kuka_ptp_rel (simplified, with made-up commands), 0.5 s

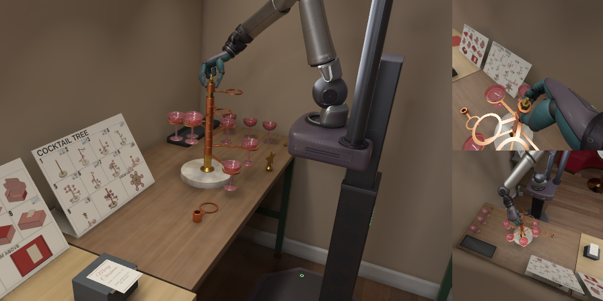R joints -12 21 -38 106 66 62 -72, 506 4 392, -15 39 -91, 93 36 0, 23, tips 15 27 124, 24 64 125, 6 64 125, -10 43 56, -22 41 51. Torso joints 782. Base. Camera -151 1326 775, 37 -84 -41, -90 -42 6

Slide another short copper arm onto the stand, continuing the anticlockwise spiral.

PTP_REL {A1 0.03, A2 1.92, A3 -0.15, A4 0.90, A5 2.39, A6 -0.46, A7 -2.76}
GRIP(7.6)
